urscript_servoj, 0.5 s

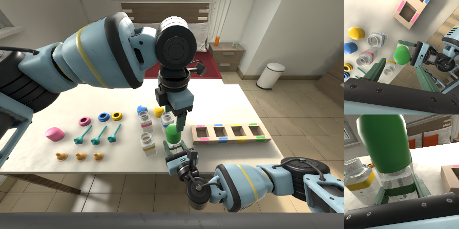R joints 76 28 -101 122 -39 -78 -89, 450 0 54, 91 37 -17, 37 -93 0, 51. L joints 123 13 -81 99 97 -100 22, 438 -5 224, 0 0 -100, -91 -41 0, 76. Torso joints 391. Base. Head 0 49. Camera 198 0 511, 66 0 -75, 0 -100 0
servoj([1.3222, 0.4829, -1.7576, 2.1317, -0.6742, -1.3535, -1.5454]) # right
rq_move(136) # right
servoj([2.1545, 0.2206, -1.4069, 1.7290, 1.6954, -1.7385, 0.3760]) # left
rq_move(80) # left
set_torso([0.391])
set_base([0.000, 0.000, 0.0000])
set_head([0.0009, 0.8485])

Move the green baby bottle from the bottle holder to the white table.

servoj([1.3215, 0.4837, -1.7570, 2.1323, -0.6759, -1.3527, -1.5442]) # right
rq_move(162) # right
servoj([2.1115, 0.2244, -1.4356, 1.7492, 1.6500, -1.7068, 0.3832]) # left
